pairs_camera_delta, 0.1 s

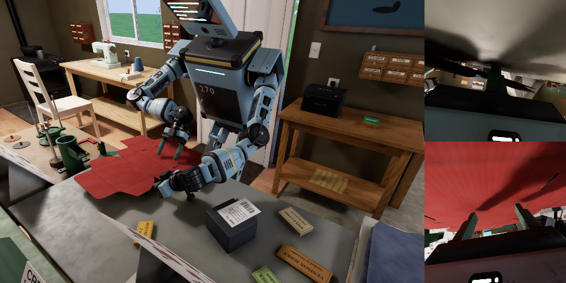R -206 61 1105, -35 91 -25, 89 23 -39, 83. L -226 174 926, -78 24 58, -46 42 -78, 0. Base. Camera 1424, 2 -88 -48

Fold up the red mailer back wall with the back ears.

R: position x=-1 y=+11 z=+5 rotation rx=-0.2 ry=-0.3 rz=+0.2 | L: position x=+0 y=+0 z=+0 | base forward=+0 left=+0 turn_left=+0.0
